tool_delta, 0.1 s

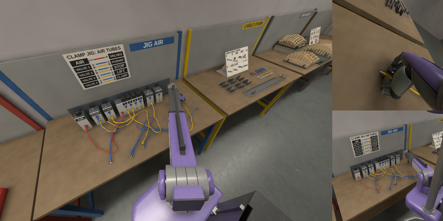R 137 838 902, -13 99 7, 99 12 7, 8, tips 17 29 104, 17 67 106, 7 37 87, -9 31 79, -19 33 71. Base. Camera 838, 0 73 68, 100 0 0

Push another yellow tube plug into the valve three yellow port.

R499499502500500500499t500502500i499499500m500500500r500500500l501500500 B500500500
